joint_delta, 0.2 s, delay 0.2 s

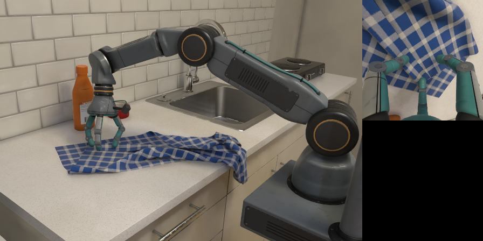R joints -16 60 52 -11 89 -84, 655 234 937, -17 22 -96, 39 91 14, 64, tips 0 -40 146, 35 20 147, -35 20 146. Torso joints 536. Camera -139 882 1412, 56 -74 -36, -78 -62 5

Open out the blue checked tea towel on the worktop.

R500506504506487507501t500500500i500500500m500500500
